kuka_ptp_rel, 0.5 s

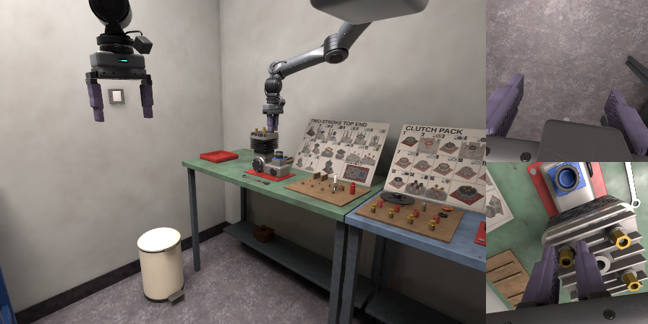R joints 53 35 -59 54 -77 -27 110, 552 -348 229, 0 0 -100, 22 98 0, 22. L joints 8 84 -22 117 -80 -11 118, 325 458 361, 0 0 -100, 0 -100 0, 94. Torso joints 698. Base. Camera -265 686 403, 68 -69 -25, -71 -70 -1

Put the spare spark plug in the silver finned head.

R: PTP_REL {A1 1.52, A2 0.85, A3 -2.15, A4 1.42, A5 -0.66, A6 1.60, A7 1.88}
R: GRIP(18.9)
L: PTP_REL {A1 0.00, A2 -0.32, A3 -0.11, A4 -0.21, A5 0.02, A6 -0.29, A7 -0.15}
SET_torso({t1 1.9})
